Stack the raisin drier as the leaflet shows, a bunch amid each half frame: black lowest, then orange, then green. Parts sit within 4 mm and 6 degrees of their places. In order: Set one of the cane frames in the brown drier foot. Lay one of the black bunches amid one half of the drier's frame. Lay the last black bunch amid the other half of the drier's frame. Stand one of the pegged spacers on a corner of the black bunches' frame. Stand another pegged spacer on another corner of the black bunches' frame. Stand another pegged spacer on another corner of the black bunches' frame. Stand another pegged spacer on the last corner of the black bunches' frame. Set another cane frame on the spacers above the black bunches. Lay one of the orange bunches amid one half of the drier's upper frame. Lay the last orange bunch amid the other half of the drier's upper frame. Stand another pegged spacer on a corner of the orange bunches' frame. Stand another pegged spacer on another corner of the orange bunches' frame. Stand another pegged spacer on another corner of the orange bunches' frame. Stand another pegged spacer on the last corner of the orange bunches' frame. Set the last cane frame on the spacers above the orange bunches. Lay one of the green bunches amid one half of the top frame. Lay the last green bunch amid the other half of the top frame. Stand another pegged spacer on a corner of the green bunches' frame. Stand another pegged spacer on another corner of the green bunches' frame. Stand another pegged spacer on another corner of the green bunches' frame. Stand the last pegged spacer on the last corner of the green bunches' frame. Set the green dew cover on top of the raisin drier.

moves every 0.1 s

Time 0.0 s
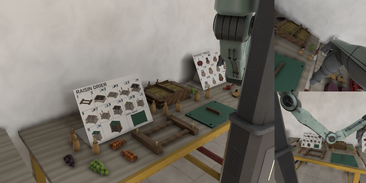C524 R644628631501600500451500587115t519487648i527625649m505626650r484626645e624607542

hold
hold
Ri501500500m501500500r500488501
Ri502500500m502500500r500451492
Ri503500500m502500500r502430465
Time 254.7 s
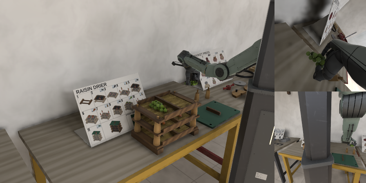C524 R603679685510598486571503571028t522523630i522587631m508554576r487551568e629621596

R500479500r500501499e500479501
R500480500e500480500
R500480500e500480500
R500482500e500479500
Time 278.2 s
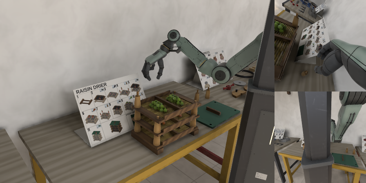C524 R527637601500600501403500476038t519527648i531584649m508585650r487548579e618617571

R503551510
R502551504
R502548500
R501542499
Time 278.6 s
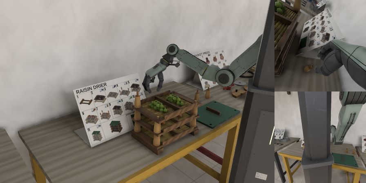C524 R528658604501600501403501476038t519527648i531584649m508585650r487548579e623621569

R501530499
R501517499
R501508499
hold
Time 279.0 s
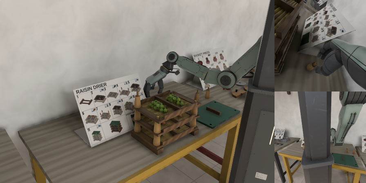C524 R529668604500600501403501476038t519527648i531584649m508585650r487548579e624623568

hold
R500510500
R500522500
R501528500
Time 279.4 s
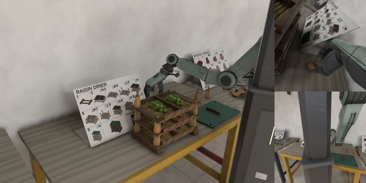C524 R529673604500600501403501476038t519527648i531584649m508585650r487548579e625623568

R500528500500500500500
R500523500
R499516500
R500510500
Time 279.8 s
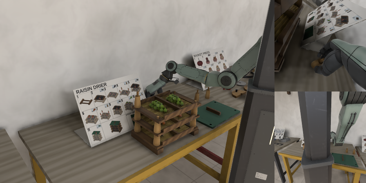C524 R529683604501600501403501476038t519527648i531584649m508585650r487548579e625623568

R500505500
R500502500
hold
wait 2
Rt500503500i500498500m500497500
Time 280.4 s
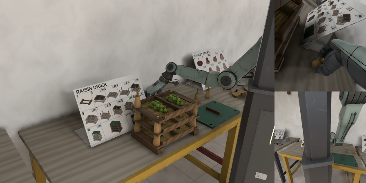C524 R528684604500600501403501476038t519527648i531584649m508585650r487548579e625623568

Rt500504500i500497500m500495500
Rm500495500
Rt500503500i500497500m500495500
Rt500503500i500497500m500495500
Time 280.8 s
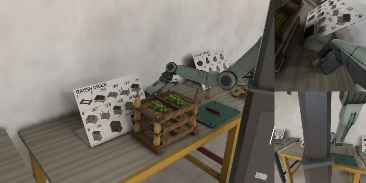C524 R528684604500600501403501476030t520531648i531581649m508579650r487548579e625623568

Rt500503500m500495500
Rt500503500i500497500m500495500
Rt500499500i500497501m500498500
Ri500497501m500501500
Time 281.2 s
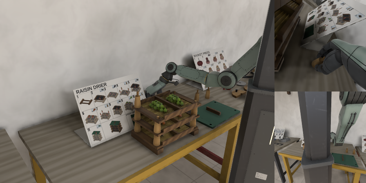C524 R528684604500600501403501476024t520533649i531577650m508575650r487548579e625623568

Ri500496500
Ri500494500m500501500
Rt500502500i500498500m500498500
Rt500506499i499498499m500496499r500500499
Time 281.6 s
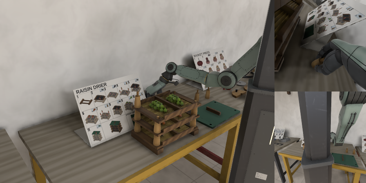C524 R528684604500600501403501476024t519531649i531574651m508575650r487548579e625623568

Rt501507499r500500496
Rt501507499i499496499m500497499
Rt501508499m499497499r500500496
Rt501508498i499494498m499496498r500500497
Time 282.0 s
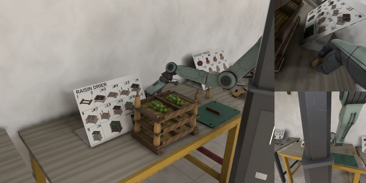C524 R528684604500600501403501476021t519533649i531574650m508573650r487549575e625623568

Rt501509498r500500497
Rr500501497
Rm500497499r500501497
R502495499r500501497
